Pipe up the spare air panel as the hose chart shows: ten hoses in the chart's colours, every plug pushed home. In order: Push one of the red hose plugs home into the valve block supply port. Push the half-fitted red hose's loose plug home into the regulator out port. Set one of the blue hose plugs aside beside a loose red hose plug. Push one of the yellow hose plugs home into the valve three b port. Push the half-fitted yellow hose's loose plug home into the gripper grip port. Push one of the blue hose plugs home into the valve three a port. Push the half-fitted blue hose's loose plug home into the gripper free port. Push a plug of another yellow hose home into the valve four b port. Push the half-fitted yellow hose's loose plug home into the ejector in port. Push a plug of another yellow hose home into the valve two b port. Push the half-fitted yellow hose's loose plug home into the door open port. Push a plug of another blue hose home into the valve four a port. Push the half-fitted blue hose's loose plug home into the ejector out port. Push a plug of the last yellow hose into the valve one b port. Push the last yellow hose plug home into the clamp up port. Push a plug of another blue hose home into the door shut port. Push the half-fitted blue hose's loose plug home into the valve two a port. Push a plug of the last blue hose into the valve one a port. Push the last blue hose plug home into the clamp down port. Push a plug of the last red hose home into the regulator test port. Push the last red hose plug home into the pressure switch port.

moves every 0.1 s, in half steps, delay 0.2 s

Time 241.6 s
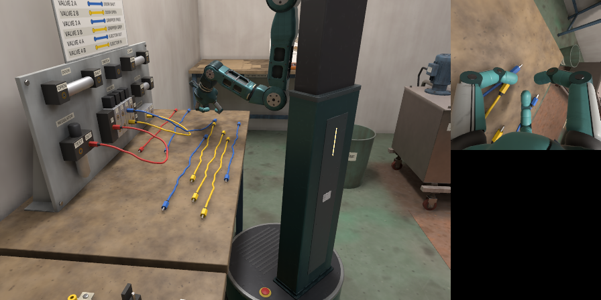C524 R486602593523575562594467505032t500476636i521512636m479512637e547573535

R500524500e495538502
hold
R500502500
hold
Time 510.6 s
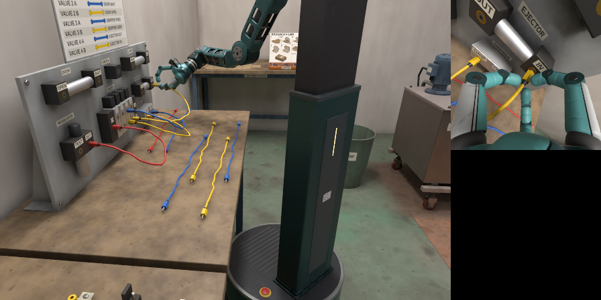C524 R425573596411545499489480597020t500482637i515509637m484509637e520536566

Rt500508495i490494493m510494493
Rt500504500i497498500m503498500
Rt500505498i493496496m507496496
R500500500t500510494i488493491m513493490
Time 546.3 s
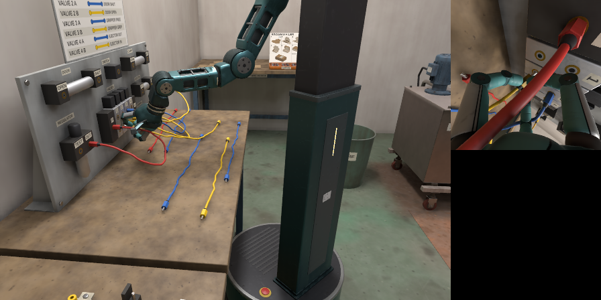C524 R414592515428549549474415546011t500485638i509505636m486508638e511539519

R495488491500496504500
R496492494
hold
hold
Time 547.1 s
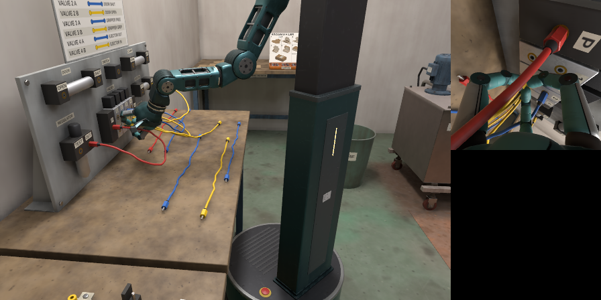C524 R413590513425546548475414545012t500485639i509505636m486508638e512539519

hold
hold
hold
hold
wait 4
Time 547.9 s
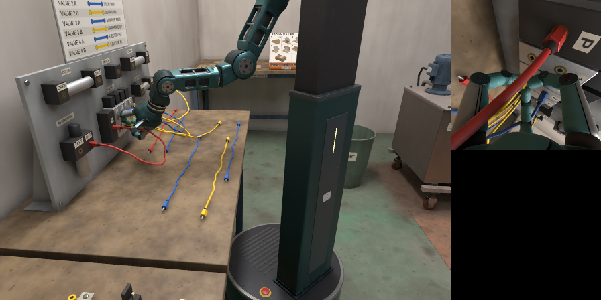C524 R413590513425546548475414545012t500485639i509505636m486508638e512539519

hold
hold
hold
hold
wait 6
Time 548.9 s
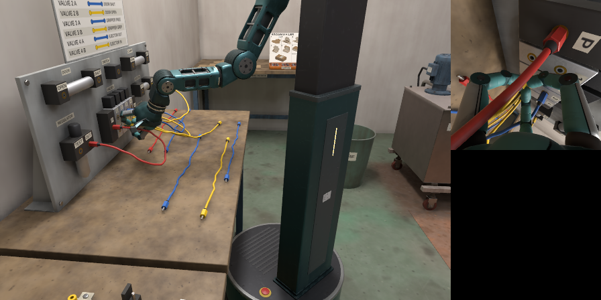C524 R413590513425546548475414545012t500485639i509505636m486508638e512539519

hold
hold
hold
hold
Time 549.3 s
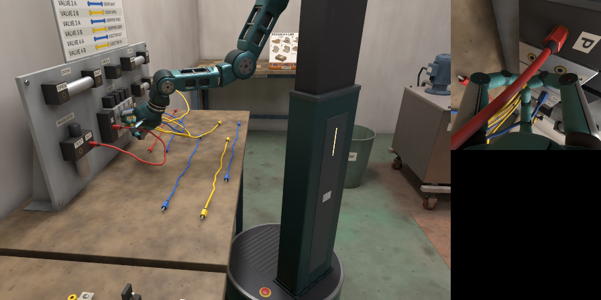C524 R413590513425546548475414545012t500485639i509505636m486508638e512539519

hold
hold
hold
hold
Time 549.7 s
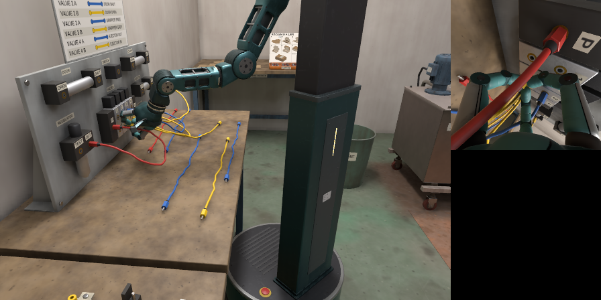C524 R413590513425546548475414545012t500485639i509505636m486508638e512539519

hold
hold
hold
hold
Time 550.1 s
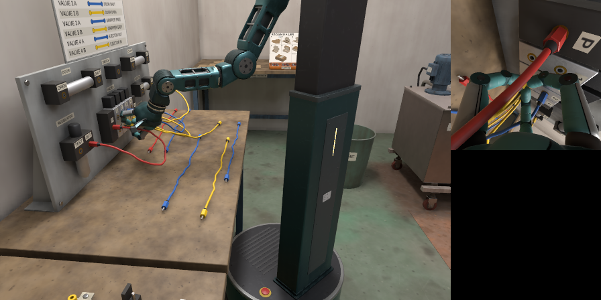C524 R413590513425546548475414545012t500485639i509505636m486508638e512539519

hold
hold
hold
hold
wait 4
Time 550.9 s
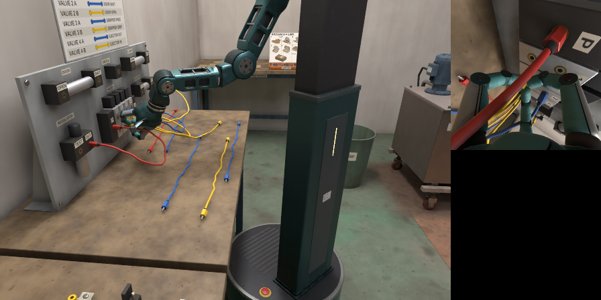C524 R413590513425546548475414545012t500485639i509505636m486508638e512539519

hold
hold
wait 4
R498500499507500499500
R498502499513500499500
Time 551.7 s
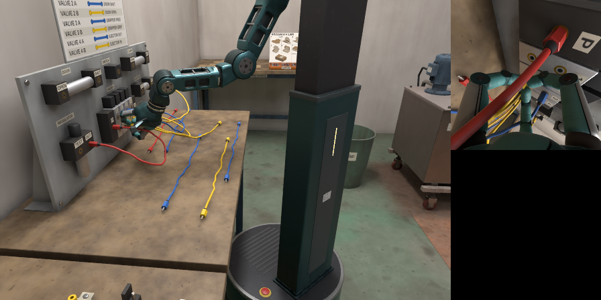C524 R413590513425546548475414545012t500485639i509505636m486508638e512539519

R498500499513500499500
R498500499510500498500
hold
R500500500502500501500
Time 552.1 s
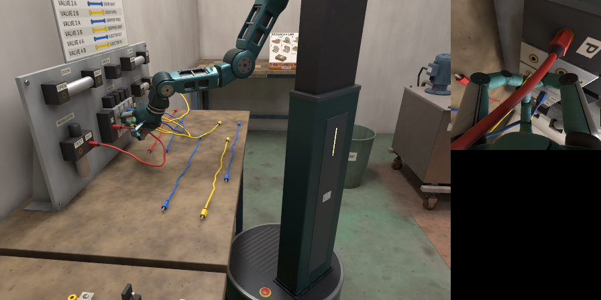C524 R413590513425543551475411538012t500485639i509505636m486508638e511538517

hold
hold
hold
hold
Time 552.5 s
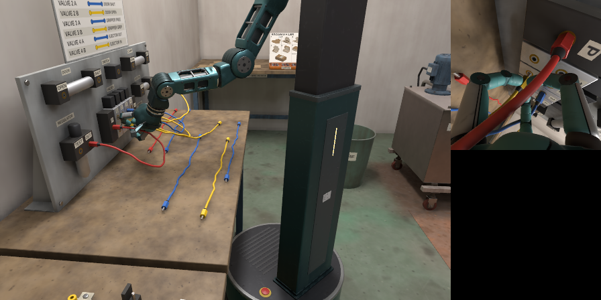C524 R413590513426542552474410536012t500485639i509505636m486508638e511538517

Rt500505497i499500499m506497497
Rt500506496i497498498m508495495
hold
R498500499t500507495i497498498m509495494
hold
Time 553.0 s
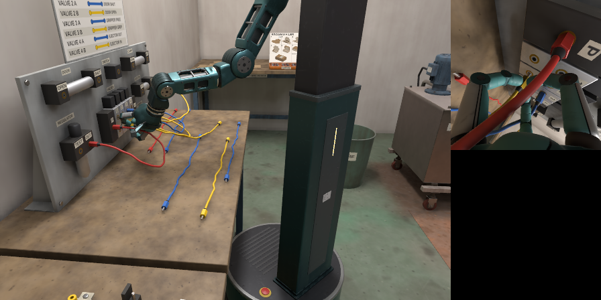C524 R413590513426542552474410536011t500485639i509505635m486508638e511538517

hold
Ri499499499m510494493
Rt500508495i498499499m511494493
Rt500509494i497498498m512493492
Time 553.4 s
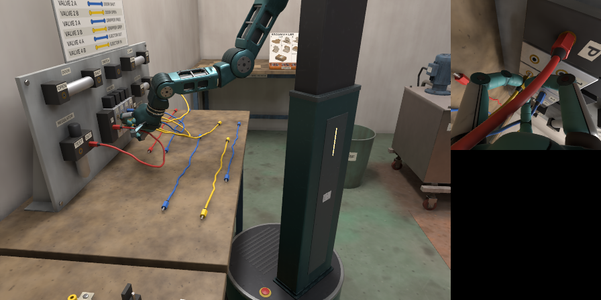C524 R413590513426542552474410536009t500485638i506503633m486508638e510538517

Ri497498498m513492491
Rt500510493i497498497m514492490
Rt500511492m515492489
hold
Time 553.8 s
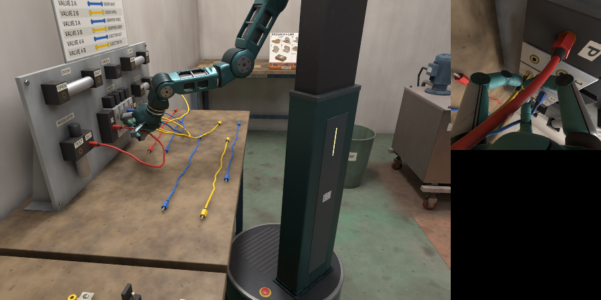C524 R413590513426542552474410536007t500485638i503502632m486508638e510538517

hold
hold
hold
R497500501i500500501
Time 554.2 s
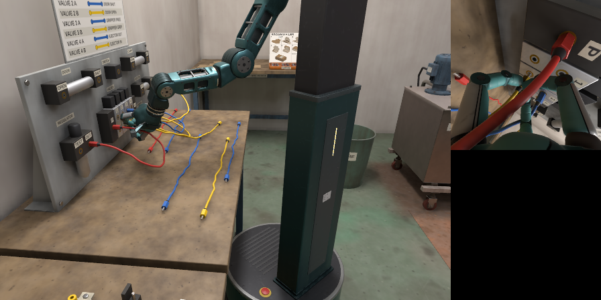C524 R413590513426542552474410536006t500485638i502501630m486508638e510538517

hold
R495500502
R493500501
R493500501
R491498501
R491498501
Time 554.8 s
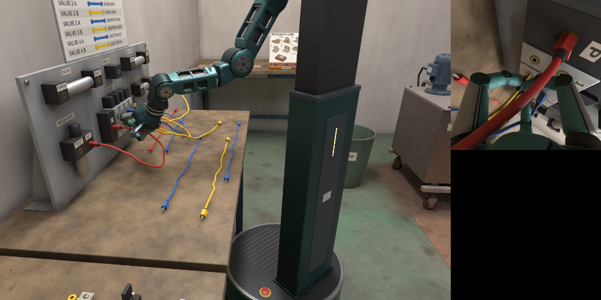C524 R413591513426542552474410536006t500485638i502501631m486508638e510538517

R489498500
R488498502
R488498502
R491500501
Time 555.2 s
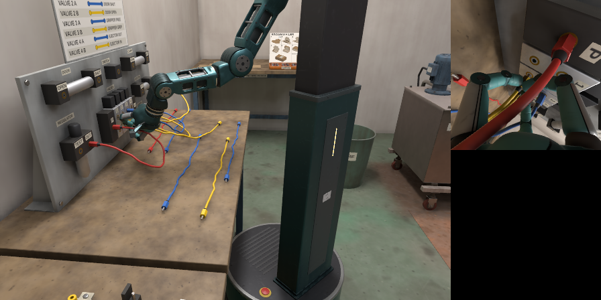C524 R412590513426542552474410536006t500485638i502501631m486508638e509537516

Ri498499499
hold
hold
hold
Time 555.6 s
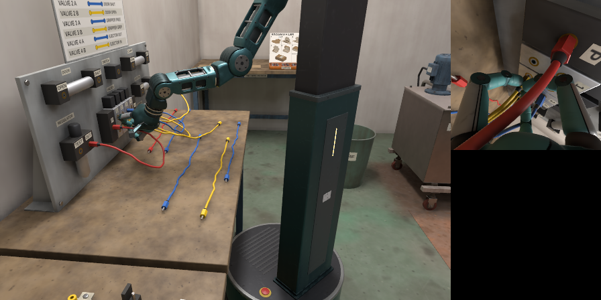C524 R412591514426543552474410536006t500486638i502501631m486508638e508537516

hold
R492496499500496504500
R492496499501494507500
R492496499501492507500
R490496498
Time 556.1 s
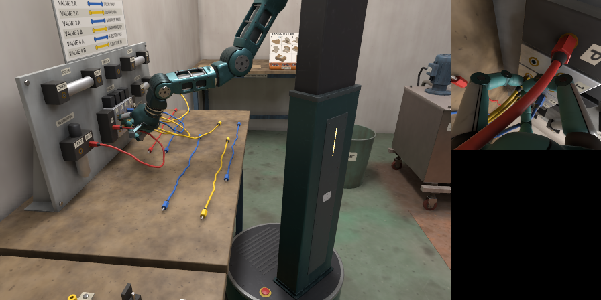C524 R412591514425542552474410536006t500486638i502501631m486508638e509537517

R489496500500496504500
R487496499500496504500
hold
hold
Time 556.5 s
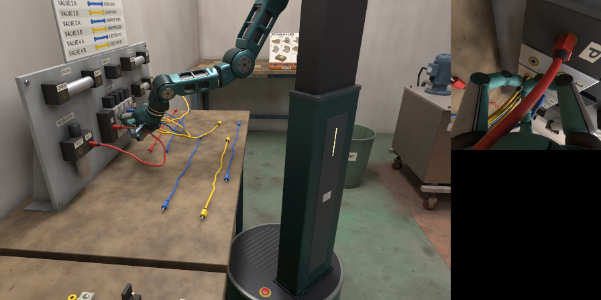C524 R412591514422539549476409535006t500486638i503502631m486508638e511538517

hold
hold
R487496499
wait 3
R487496501
hold
R487496501
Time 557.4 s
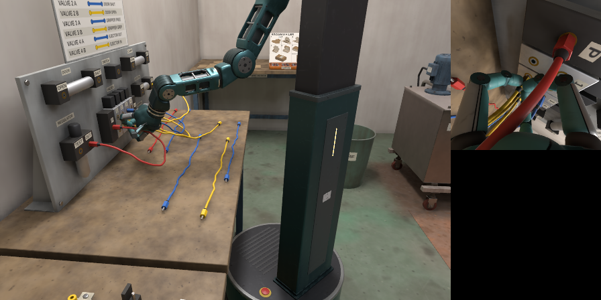C524 R412591514422539549476409534006t500486638i503502631m486508638e511538518

R487498501
hold
R487498501
hold
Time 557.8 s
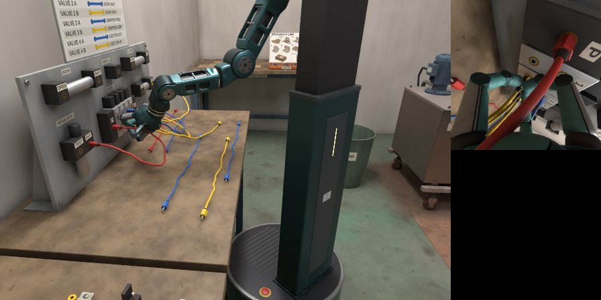C524 R411591514422539549476409534006t500486638i503501631m486508638e511538518

hold
R487496501
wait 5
R489498500t500510493i499500500m513492491
R494498500t500505496i505503503m508496494
Rt500498498i511506505m501500497
R493500501t500496498i513507505m498501498
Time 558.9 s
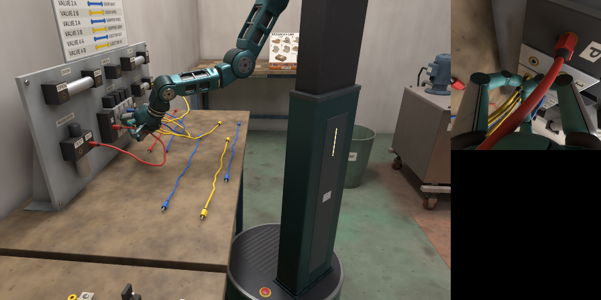C524 R412591514422539549476409534006t500486638i503502631m486508638e511538518

R496500500
Rt500497499i508504503
Rt500499500i508504504
Ri508505505m499501500
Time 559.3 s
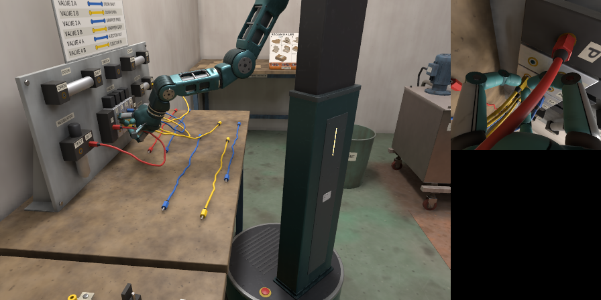C524 R411591514421538548477409534015t500482636i511506633m485509636e511539518

R497500501t500501501i508505505
Ri509505505
Ri509505505m499501500
R496500500
R497500501i509505505
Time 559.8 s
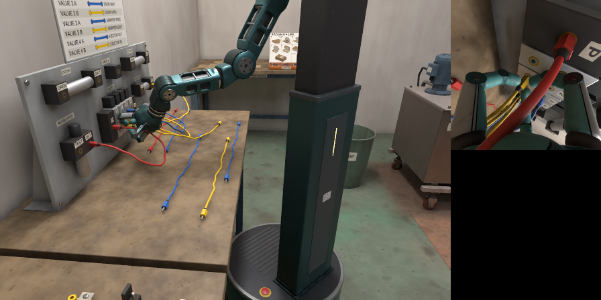C524 R412591514421538548477409534018t500482637i513508635m484509636e512539518

R502500501499498502500
R506500500500496504500
R512502503501494507500m499500501
R516506504501494507500i503502501
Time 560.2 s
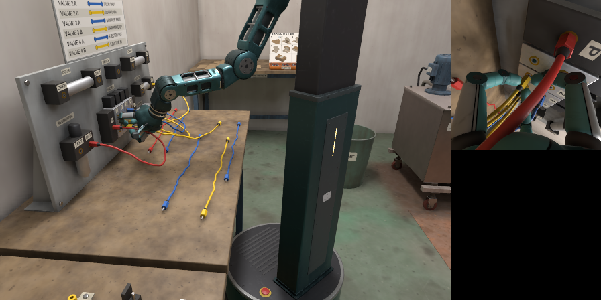C524 R412591513420538547477409534021t500482637i517510638m484509636e513540519

R515506506500496504500i496498498
R511504505501496503500i494497497
hold
Ri497498498
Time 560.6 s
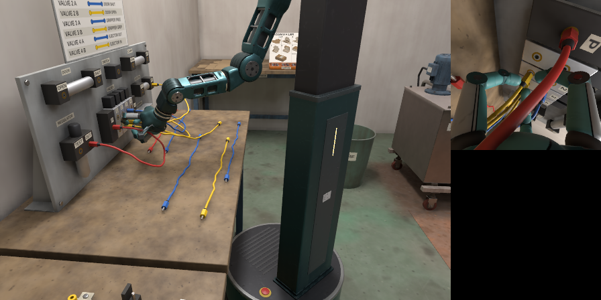C524 R414591514417534544480408532025t500482637i522512640m484510637e518542521

hold
Rm501500500
hold
Rt500505500i495497500m505497500
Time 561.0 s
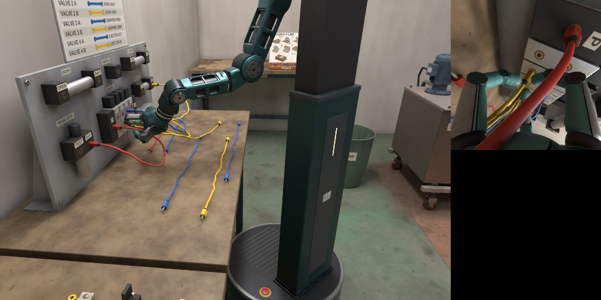C524 R415592514416533543480407532021t500482637i516509637m484509637e519543521

hold
Rt500502500i498499500m502499500
Rt500504497i494497496m506497496
Rt500501500i499499500m501499500
R497500501t500503498i495497497m505497497
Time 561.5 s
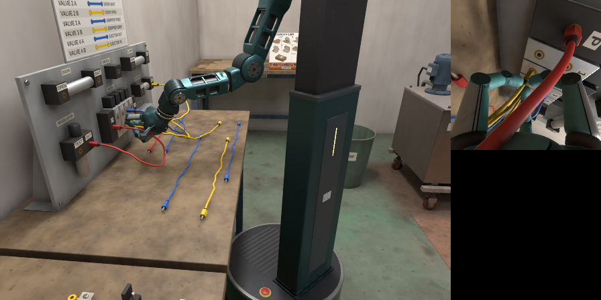C524 R415592514416533544480407532012t500486637i512507637m487507637e519543521

R496500500t500500501i501500502m500500501
R491498501
R487498501m499501501
R482498501
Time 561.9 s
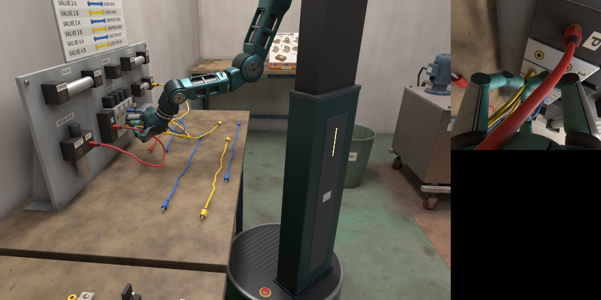C524 R415592514416533543480407532008t500487636i510506636m489506636e519543521

R478498502
R471496503499500502500m500500502
R466494503
R464494502t500499501i499499499m499501502
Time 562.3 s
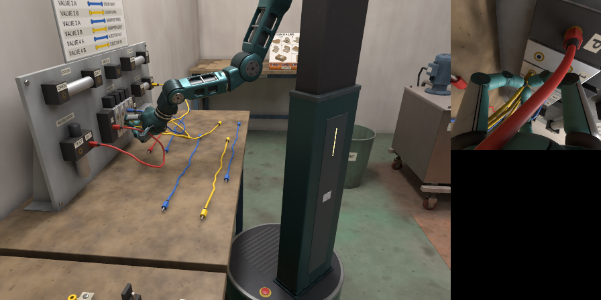C524 R414592514417533544480407532010t500487635i511506637m488507635e517542520

R464494502t500502500i495497497m502499500
R467494501t500502499i495497496m503498499
R475496503t500503500i495497497m505497499
R476496501t500503500i496498497
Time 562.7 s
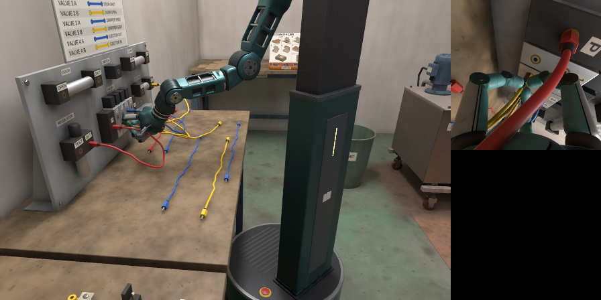C524 R412591514417533544480407532009t500487634i509505635m487507634e515541520

R476494501t500504500i495497497m506496498
Rt500504499i495497496
R476494501m507496497
R477492499t500505499i494496496m508495497
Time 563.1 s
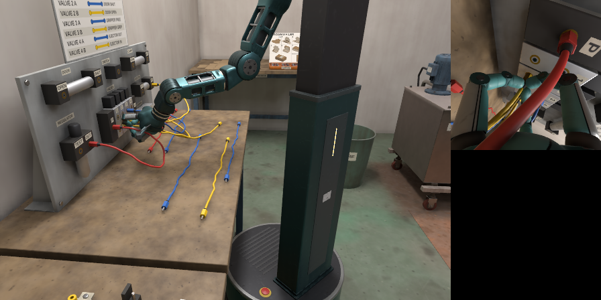C524 R412591514417533544480407532008t500487634i508505635m487507634e515541520

R481492499
R490494498t500506498i493496495m509495496
R494496500i493496494m510494494
R494496500t500508496i492496494m511494493
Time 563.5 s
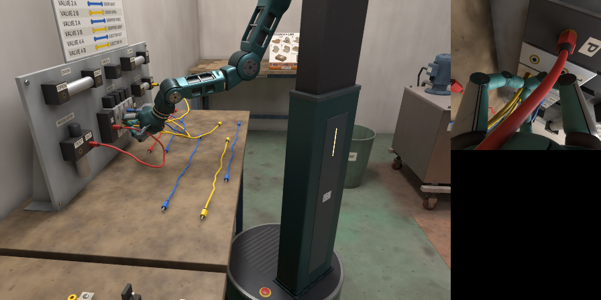C524 R412591514417533544480407532007t500487635i507504634m488507635e515541520

Rt500507496
Rt500506497i497498499m509495495
Rt500505498i500500501m507496496
R494496500t500504498i501501501m506497496
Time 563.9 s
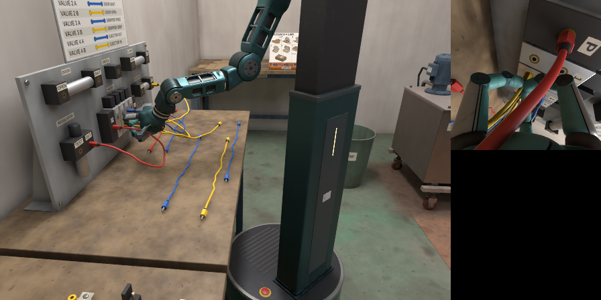C524 R413591514416533544480407532004t500487635i503502631m488507636e516541520

R496498498t500498499i507504502m500500498
R498498499t500491502i514508504m494504500
R503498499t500488503i516509504m491505501
R509500499t500491501m491505502
R513502501m492504501
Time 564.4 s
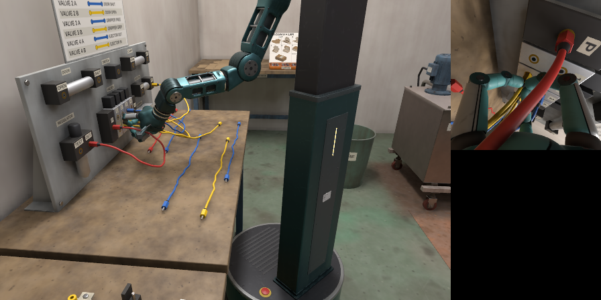C524 R412590513416533544481407532011t500485636i509505634m487508635e516541520

R516500498
R518496494m496502500
R519488486
R527478477
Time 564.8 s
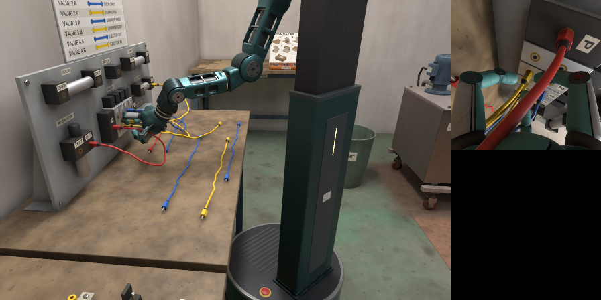C524 R415590513416533544480407532032t500476637i521512637m478513636e519542521

R540478478497504501500m501500500
R552486495493512501500m503499500
R560496516490522504500
R564502533487528505500
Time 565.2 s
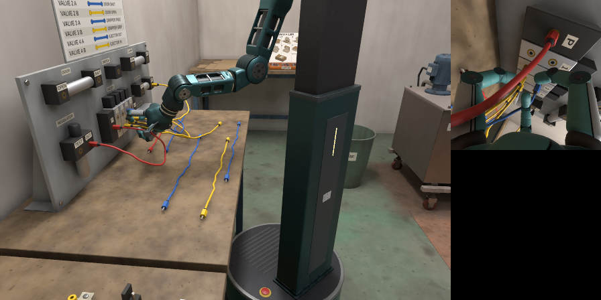C524 R421587509417533544481408533034t500476637i521512637m476514637e524544521

R565508542486528507500
R563512548486530507500
R559512551484530506500
R557510552484532506500
